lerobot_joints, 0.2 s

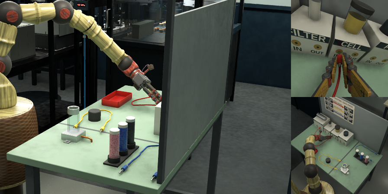R joints -28 17 60 57 -80 49 -83, 772 157 68, 68 -48 -55, -34 -87 35, 13. Torso joints 128. Camera 681 -1843 720, 0 95 -30, 100 1 4
{"j1.pos": -27.6, "j2.pos": 17.2, "j3.pos": 60.0, "j4.pos": 56.7, "j5.pos": -79.9, "j6.pos": 48.9, "j7.pos": -82.8, "grip.pos": 10, "t1.pos": 127.9}

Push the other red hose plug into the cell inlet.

{"j1.pos": -27.1, "j2.pos": 17.9, "j3.pos": 60.0, "j4.pos": 55.9, "j5.pos": -81.3, "j6.pos": 48.5, "j7.pos": -82.3, "grip.pos": 0, "t1.pos": 127.9}
